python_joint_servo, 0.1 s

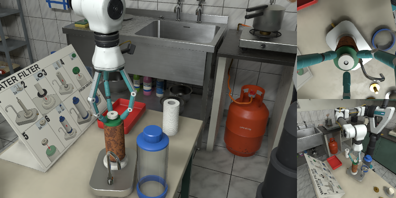R joints 91 11 -98 78 -88 83 122, 511 97 203, 0 0 -100, -58 82 0, 44, tips 0 -28 200, 25 14 200, -24 14 200. Torso joints 512. Camera 229 685 618, 25 -83 -49, -96 -29 0
arm.servo_j([1.580, 0.183, -1.707, 1.369, -1.539, 1.441, 2.137])
arm.gripper.move(0.044)
arm.move_thumb(0.000, -0.028, 0.200)
arm.move_index(0.025, 0.014, 0.200)
arm.move_middle(-0.024, 0.014, 0.200)
torso.move(0.512)

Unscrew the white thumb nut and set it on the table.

arm.servo_j([1.578, 0.183, -1.707, 1.368, -1.539, 1.439, 2.225])
arm.gripper.move(0.043)
arm.move_thumb(0.000, -0.028, 0.199)
